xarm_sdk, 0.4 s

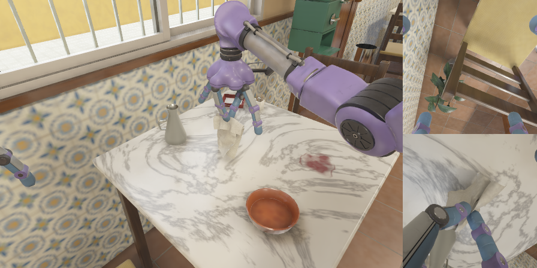R 667 -548 914, 0 0 -100, 12 99 0, 0, tips 0 -11 181, 116 0 177, 0 7 182, -128 0 172. L 798 75 998, 6 5 -100, -47 -88 -7, 195, tips 0 110 179, 110 0 179, 0 -110 179, -110 0 179. Camera 269 5 1326, 56 -60 -58, -74 -67 -3
right.set_servo_cartesian([666.5, -548.0, 914.4, 179.9, -0.1, 172.9])
right.set_gripper_position(0)
right.move_thumb(0.0, -11.1, 181.4)
right.move_index(115.8, 0.0, 176.8)
right.move_middle(0.2, 7.0, 181.7)
right.move_ring(-127.9, 0.0, 171.8)
left.set_servo_cartesian([798.4, 74.8, 997.6, -175.9, -1.4, -28.0])
left.set_gripper_position(850)
left.move_thumb(0.0, 109.8, 178.8)
left.move_index(109.9, 0.0, 178.8)
left.move_middle(0.0, -109.9, 178.8)
left.move_ring(-109.9, 0.0, 178.8)

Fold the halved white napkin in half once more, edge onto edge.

right.set_servo_cartesian([666.1, -580.1, 924.6, 179.9, -0.1, 204.8])
right.move_thumb(0.0, 19.3, 161.0)
right.move_index(115.9, 0.0, 176.3)
right.move_middle(0.3, -32.8, 152.4)
right.move_ring(-127.7, 0.0, 171.9)
left.set_servo_cartesian([798.4, 74.5, 997.5, -175.9, -1.4, -28.0])
